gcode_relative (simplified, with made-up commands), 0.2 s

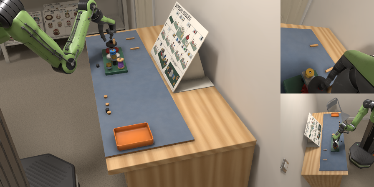R 565 -220 123, 0 0 -100, 97 -24 0, 12, tips 15 28 124, 15 66 125, 7 44 75, -10 40 66. Base. Camera -621 -1206 780, 69 47 -55, 53 -85 -6

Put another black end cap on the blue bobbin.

G91 G1 X-1.2 Y1.9 Z8.4 A0.0 B0.0 C0.0 S12.2
